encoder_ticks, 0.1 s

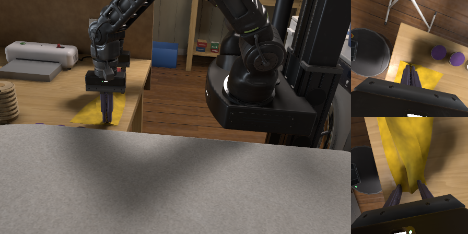R joints -9 48 15 96 -39 52 -48, 512 -17 14, 0 0 -100, 99 11 0, 49. L joints 6 31 7 111 -35 45 -58, 487 205 19, 0 1 -100, 99 10 0, 2. Torso joints 486. Camera 274 1064 509, 0 -88 -48, -100 -5 7
1941,2592,2216,3137,1608,2639,1505,49,2114,2396,2124,3307,1648,2556,1394,2,486

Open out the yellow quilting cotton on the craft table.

1940,2589,2216,3142,1608,2639,1506,39,2114,2396,2124,3307,1648,2556,1393,6,486
